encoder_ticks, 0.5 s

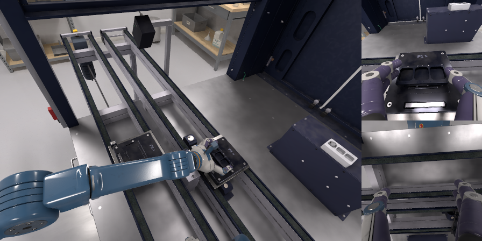R joints 141 -12 51 9 -88 -82, 632 -112 268, 0 0 -100, 1 100 0, 126, tips 0 -75 146, 12 74 147, -12 74 147. L joints 116 -10 41 -25 -14 116, 907 129 196, 88 1 -48, -5 -99 -10, 91, tips 0 56 145, 12 -48 147, -12 -55 146. Torso joints 576. Camera 549 -55 759, 42 52 -74, 85 -52 11
3653,1911,2631,2152,1048,1115,126,0,-75,146,12,74,147,-12,74,147,3368,1938,2512,1765,1884,3366,91,0,56,145,12,-48,147,-12,-55,146,576

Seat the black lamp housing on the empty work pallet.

3652,1911,2630,2152,1048,1115,126,0,-75,146,12,74,147,-12,74,147,3399,1938,2515,1812,1862,3321,73,0,49,146,12,-45,147,-12,-46,146,576
